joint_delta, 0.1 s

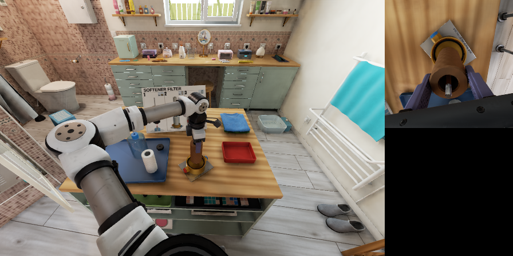R joints -46 103 91 109 78 85 -157, 705 -73 170, 0 0 -100, -100 -8 0, 57. Torso joints 616. Base. Head -6 40. Camera 255 -8 657, 76 -8 -64, -10 -100 0

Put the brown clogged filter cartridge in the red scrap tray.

R500508490495489508504490 B500500500 E499500
